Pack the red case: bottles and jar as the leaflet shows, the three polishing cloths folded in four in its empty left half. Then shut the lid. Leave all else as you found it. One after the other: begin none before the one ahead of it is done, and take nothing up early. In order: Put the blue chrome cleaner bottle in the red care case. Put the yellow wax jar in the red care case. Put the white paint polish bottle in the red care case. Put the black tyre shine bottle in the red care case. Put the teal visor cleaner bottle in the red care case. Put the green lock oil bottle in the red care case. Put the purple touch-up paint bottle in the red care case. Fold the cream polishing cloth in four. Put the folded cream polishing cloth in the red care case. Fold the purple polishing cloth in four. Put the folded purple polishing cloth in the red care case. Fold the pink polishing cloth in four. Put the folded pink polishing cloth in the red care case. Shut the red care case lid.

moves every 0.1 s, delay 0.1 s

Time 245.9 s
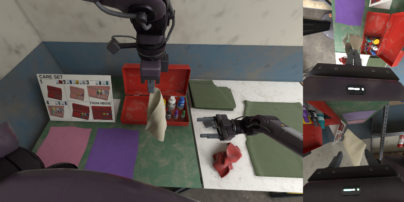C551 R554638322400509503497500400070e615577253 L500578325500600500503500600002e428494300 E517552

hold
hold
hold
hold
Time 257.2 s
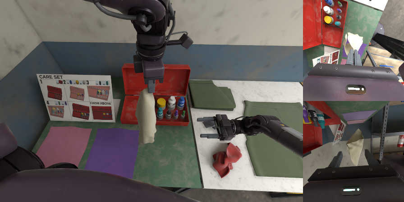C551 R554638322400509503497500400070e615577253 L500578325500600500513500401002e429492298 E517552

hold
hold
hold
hold
hold
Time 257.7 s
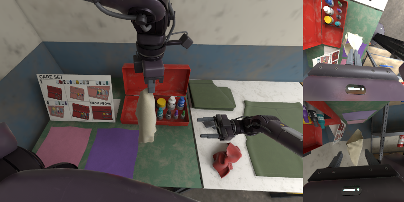C551 R554638322400509503497500400070e615577253 L500578325500600500513500401002e429492298 E517552

hold
hold
hold
hold
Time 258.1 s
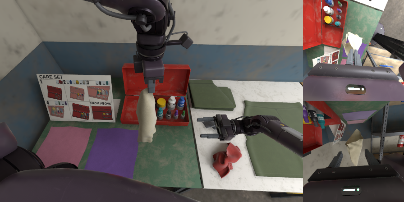C551 R554638322400509503497500400070e615577253 L500578325500600500513500401002e429492298 E517552

hold
hold
hold
hold
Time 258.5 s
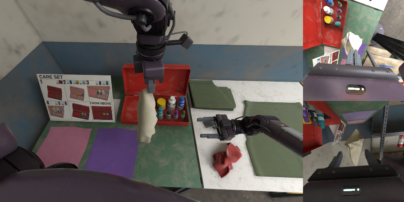C551 R554638322400509503497500400070e615577253 L500578325500600500513500401002e429492298 E517552

hold
hold
hold
hold
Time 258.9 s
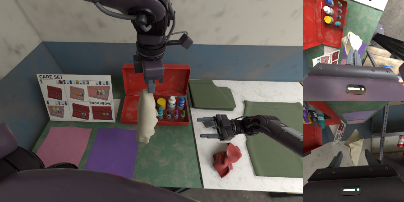C551 R554638322400509503497500400070e615577253 L500578325500600500513500401002e429492298 E517552

hold
hold
hold
hold
hold
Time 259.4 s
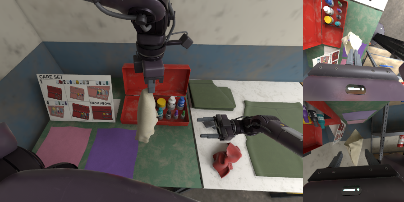C551 R554638322400509503497500400070e615577253 L500578325500600500513500401002e429492298 E517552

hold
hold
hold
hold
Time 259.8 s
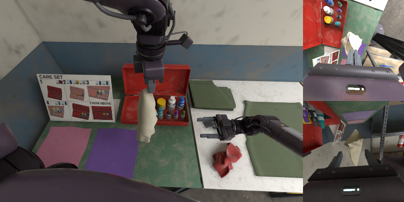C551 R554638322400509503497500400070e615577253 L500578325500600500513500401002e429492298 E517552

hold
hold
hold
hold
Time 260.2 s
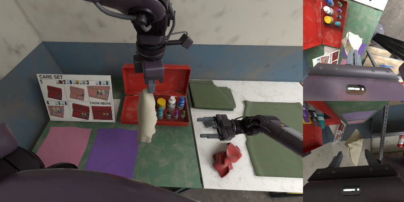C551 R554638322400509503497500400070e615577253 L500578325500600500513500401002e429492298 E517552

hold
hold
hold
hold
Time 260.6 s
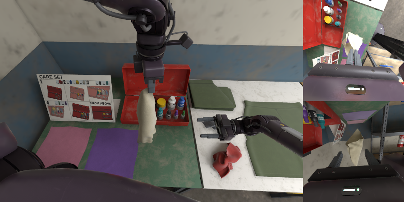C551 R554638322400509503497500400070e615577253 L500578325500600500513500401002e429492298 E517552

hold
hold
hold
hold
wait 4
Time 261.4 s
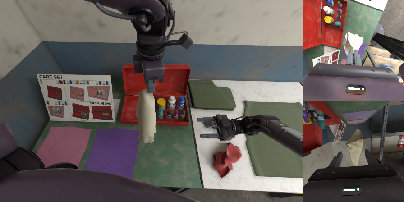C551 R554638322400509503497500400070e615577253 L500578325500600500513500401002e429492298 E517552

hold
hold
hold
hold
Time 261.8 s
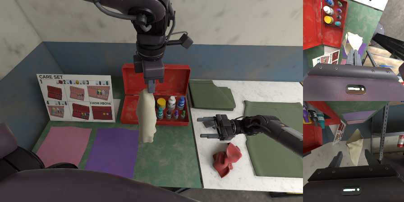C551 R554638322400509503497500400070e615577253 L500578325500600500513500401002e429492298 E517552

hold
hold
hold
hold
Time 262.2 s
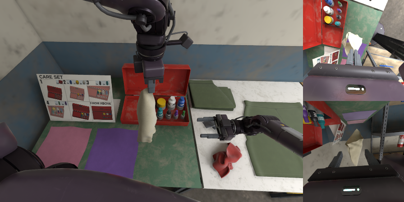C551 R554638322400509503497500400070e615577253 L500578325500600500513500401002e429492298 E517552

hold
hold
hold
hold
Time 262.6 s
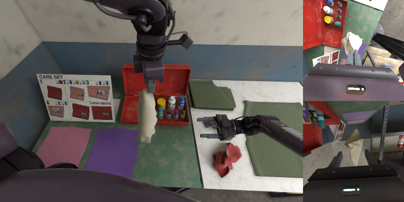C551 R554638322400509503497500400070e615577253 L500578325500600500513500401002e429492298 E517552

hold
hold
hold
hold
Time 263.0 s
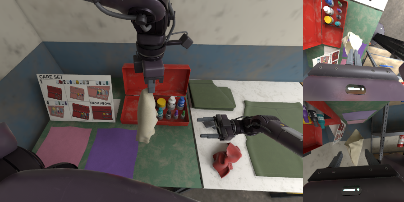C551 R554638322400509503497500400070e615577253 L500578325500600500513500401002e429492298 E517552

hold
R496499499500501500503
R493498499500501500496 L499499499500502500500
R491498499500500500500 L499499499500504500500
R489498500500500500494 L498499499500505499500
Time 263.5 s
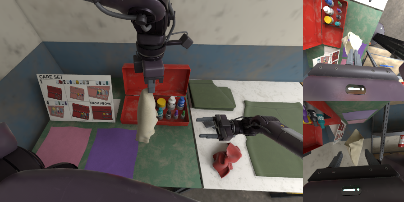C551 R553638322400509504496500400070e616578252 L500578325500600500512500401002e429492298 E517552

R487497500 L498499499500508499500
R486498500500500500497 L498500499500511500500
R487498500 L499500498500513500500
R487498500 L499499498500515500500e502501502
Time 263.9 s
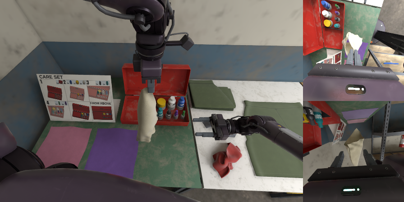C551 R548637323400509504496499400061e615579252 L500578325500600500500500400002e429492297 E517552

R488498499 L499499499500517500500
R487497500501500500496 L499500499500518500500
R487497500 L499500499500519500500
R487498500500500500497 L499499499500520500500e501504506
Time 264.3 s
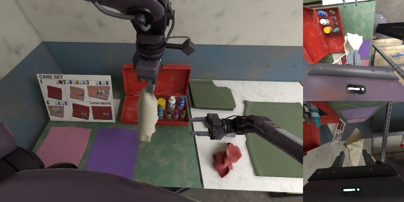C551 R543637323400509504496500400057e614581251 L500578325500600500475500403002e429491297 E517552

R487498500 L499499499500521500500
R487498500 L498500499500521500500
R488498500 L499500499500520500500
R488498499500500500496 L499499498500519500500
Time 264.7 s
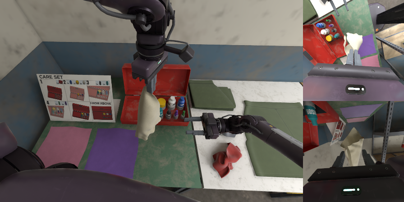C551 R538636324400508504496500400054e614583251 L500578325500600500446500416002e429492298 E517552

R488498499 L499499498501517500500
R487498499500500500497 L499500499500516500500e501502503
R487498500 L499500499500514500500
R487498501 L499499499500511500500
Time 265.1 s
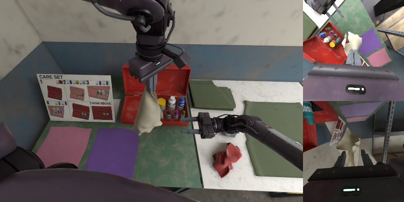C551 R533636324400508503496500400047e613584252 L500578325500600500426500433002e429491298 E517552

R487497500 L499499499500509500500
R488498499500501500497 L499499499500507500500
R491498499 L499499499500504500500
R493498499
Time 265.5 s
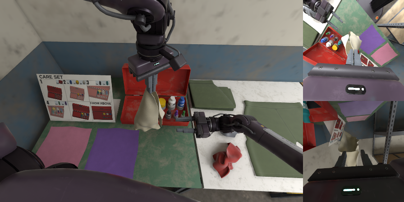C551 R527635324400508504496500400044e612586252 L500577325500600500417500445002e429491297 E517552

L499500499500501500500
hold
hold
hold
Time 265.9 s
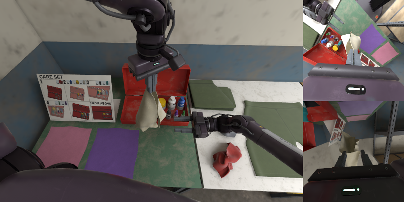C551 R526635324400508504496500400044e611586252 L500578325500600500416500446002e429491297 E517552

hold
hold
hold
hold
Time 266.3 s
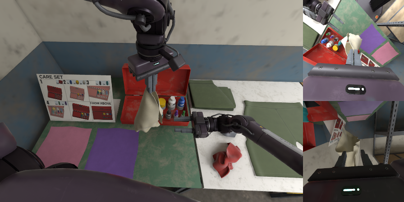C551 R526635324400508504496500400044e611586252 L499578325500600500416500446002e429491297 E517552

hold
hold
hold
hold
